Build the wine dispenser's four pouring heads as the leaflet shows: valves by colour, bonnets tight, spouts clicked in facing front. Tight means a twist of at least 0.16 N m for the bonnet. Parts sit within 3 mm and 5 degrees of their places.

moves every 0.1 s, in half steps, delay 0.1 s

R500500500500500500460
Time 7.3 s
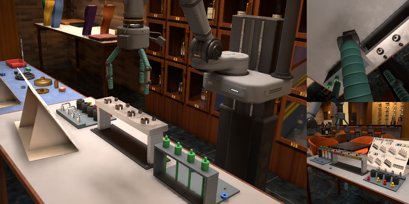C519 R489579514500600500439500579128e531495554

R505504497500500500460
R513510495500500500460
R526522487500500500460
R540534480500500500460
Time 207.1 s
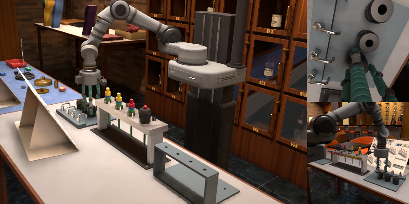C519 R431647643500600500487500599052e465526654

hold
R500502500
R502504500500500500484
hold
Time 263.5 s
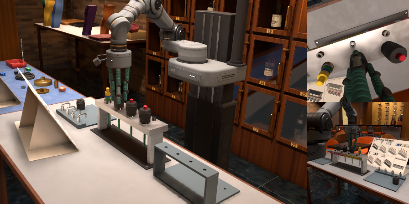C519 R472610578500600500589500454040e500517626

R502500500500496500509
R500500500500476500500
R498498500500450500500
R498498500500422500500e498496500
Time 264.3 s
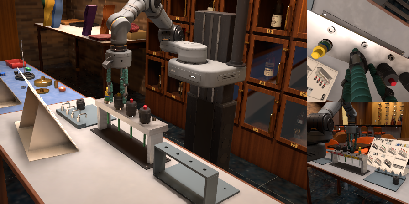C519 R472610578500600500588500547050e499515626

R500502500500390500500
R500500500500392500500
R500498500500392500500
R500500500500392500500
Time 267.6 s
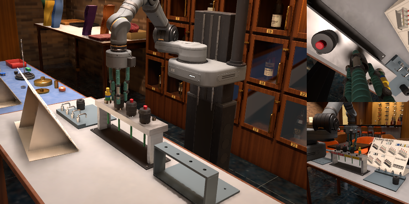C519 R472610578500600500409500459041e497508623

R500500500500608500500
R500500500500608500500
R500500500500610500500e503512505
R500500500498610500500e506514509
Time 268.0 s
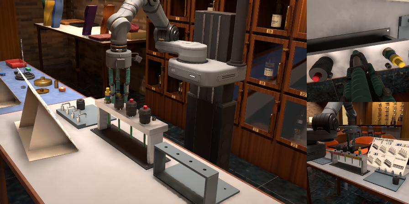C519 R472610578500600500408500540041e497509623

R500500500498608500500
R502500500500608500500
R502500500500610500500
R502500501498610500500
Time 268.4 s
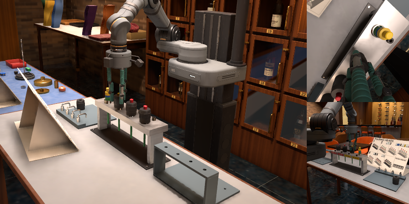C519 R472610578500600500478500598041e498511624

R502500501500610500500e506512507
R502500500500610500500
R502500500500608500500
R502500500500608500500
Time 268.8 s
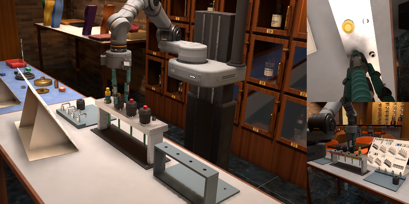C519 R472610578500600500549500587041e498513625

R502500500500610500500
R502500500500610500500e505514503
R502500500500608500500e507516504
R502500500500604500500e505514503
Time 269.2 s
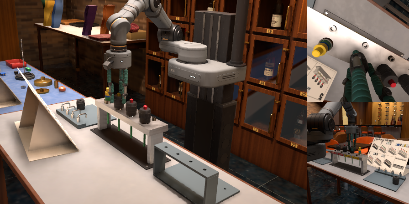C519 R472610578500600500598500522041e499515626

R502500500500586500500
R500500500500564500500
R500500500500534500500
hold
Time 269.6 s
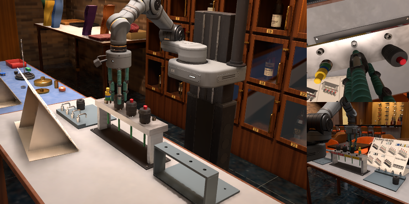C519 R472610578500600500591500458041e500517626

hold
R502500500500500500509
hold
hold
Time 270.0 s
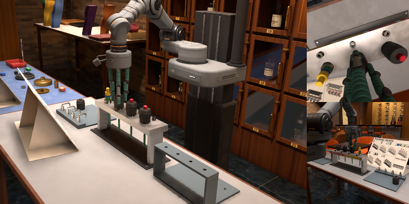C519 R472610578500600500589500454041e500518626

hold
R498500500500496500500
R498500500500476500500
R500500500500452500500
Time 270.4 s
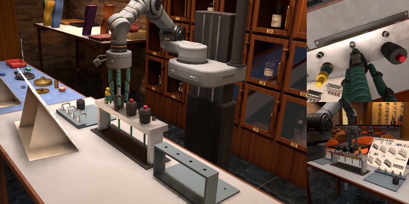C519 R472610578500600500589500455050e500517626

R500500500500424500500
R500500500500402500500
R500500500500394500500e500492500
R500500500500390500500e500494500
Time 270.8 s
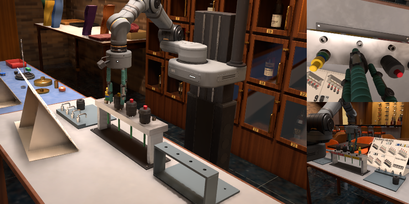C519 R472610578500600500600500508050e499515626

R500500502500390500500e498490500
R500500500500390500500e498490499
R500500500500392500500
R501498498500392500500
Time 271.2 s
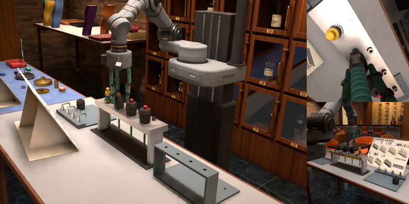C519 R472610578500600500561500579050e499514625

R500500500500390500500
R498500500500390500500
R498500500500392500500e495496497
R500500500500392500500e498498499
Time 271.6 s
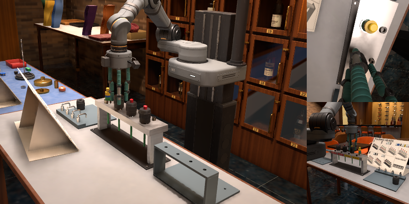C519 R472610578500600500482500598050e498511625

R502500500502392500500e497496495
R500500500502390500500e497492495
R500500500500390500500e497494497
R500500500500390500500
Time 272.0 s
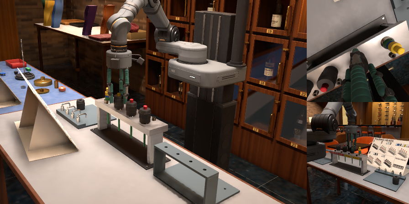C519 R472610578500600500415500553050e497510624

R500502500500390500500
R500500498500392500500
R500500500500392500500
R500500502500392500500
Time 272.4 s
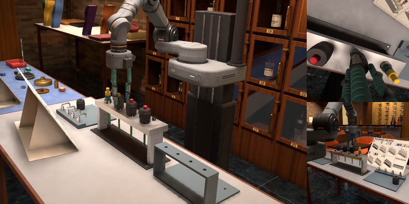C519 R472610578500600499404500473050e497508623

R500500500500392502500e501500498
R500500498500396502500
R500498500500414500500
R500500500502438500488
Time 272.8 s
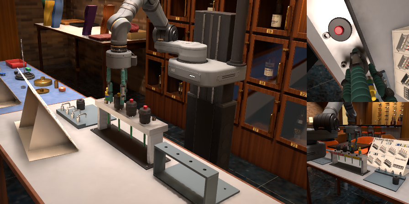C519 R472610578500600500461500408050e496506623

R500500500500466500500
hold
hold
hold
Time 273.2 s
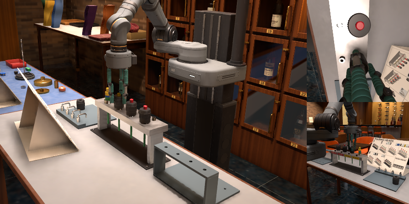C519 R472610578500600499482499402043e496506623

hold
R500500502500500500495
hold
R500500502502504500500
R500500502502524500500
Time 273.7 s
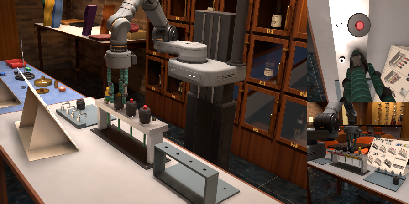C519 R472610578500600500481500402042e496506622

R500500502500548500500
R500498502500576500500
R500498500500598500500e503510503
R500498500500608500500e503512503
